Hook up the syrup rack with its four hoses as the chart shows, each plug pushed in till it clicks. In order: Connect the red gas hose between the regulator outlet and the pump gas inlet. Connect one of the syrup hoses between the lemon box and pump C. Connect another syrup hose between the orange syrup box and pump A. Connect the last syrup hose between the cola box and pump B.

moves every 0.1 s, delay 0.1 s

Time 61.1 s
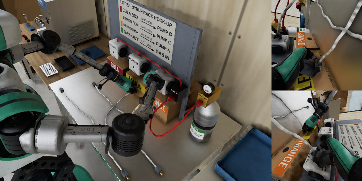C542 R532679456550575542436499577006t517532623i515562625m507545563r490543556l478542551e500624341 L500723495550576540437500578006t514468623i515438625m507455563r490457556l478458550e397633489

hold
Rt503530487i507468485 Lt503470487i506533484
Rt501511497i502488497 Lt501489497i502512496
R500499500t500499500i500501500 L499500499t500501500i500499500
Ri500502500 Li499499500
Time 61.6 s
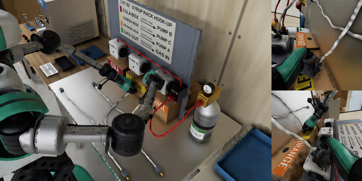C542 R532679456550575542436499577008t517530624i515562625m507545563r490543556l478542551e499624341 L500723495550576540437500578008t514469624i516438625m507455563r490457556l478458550e396633489

Rt500499499 Lt501501500i500498500
Ri500502500 Lt501501500i500498500
Rt500495500i500505500m500500502r500499501l500499501 L499500500t501505500i500495500m500500502r500501502l500501501
Rt499493501i500507500r500499502 Lt501507500i500494500m500501505r500503503l501503503
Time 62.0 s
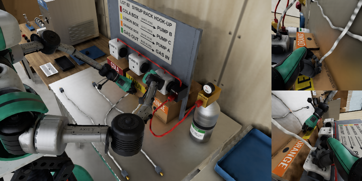C542 R532679456550576542436500577012t517528623i515565625m507545563r490543556l478542551e499624341 L500723494550577540437500578012t514472624i515434626m507455563r490457556l478458550e396633489

Rt499495501i500504500m500498507r500498506l501498505 Lt501505500i500496500m500500506r500502506l500501504
Rm500498508r500499504l501499504 Lm499500506r500501504l501501503
Rt499500500m499499507r501497504l501498504 Lm499500506l501500505
Rt499501500m499501504r500499505l501499503 Lm500500502r500499504
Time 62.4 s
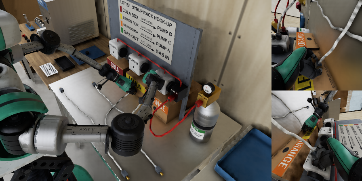C542 R532679456550576542436500577019t516522624i515570625m507543571r490541561l478540555e499624341 L500723494550577540437500578020t515477624i515429626m506456570r490460561l478460555e396633489

R500499500m500500502 L501499501t500500501m500500502r500500504l500500504
R499493499m500500502l500500502 L501497501m500500502r500500503l500500502
R497486496m500500501 L500493499t500499500r500500502
R491480491r500500501 L496486497
